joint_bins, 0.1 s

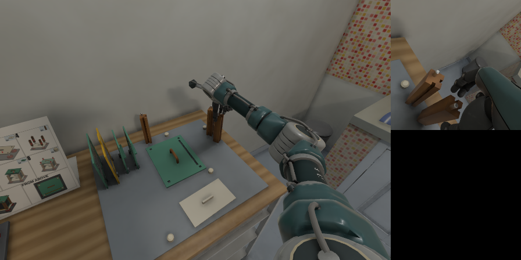R joints 57 55 -46 67 32 -83 70, 616 -537 169, 0 0 -100, 39 -92 0, 52, tips 15 13 124, 24 80 126, 7 80 125, -10 40 66, -21 39 60. Torso joints 788. Base. Head -35 41. Camera 123 -55 668, 62 -44 -65, -58 -82 0

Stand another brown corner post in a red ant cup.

127 128 128 127 128 129 128 138 128 128 128 128 128 128 128 128 128 128 128 128 128 128 128 128 128 128 128 128 128
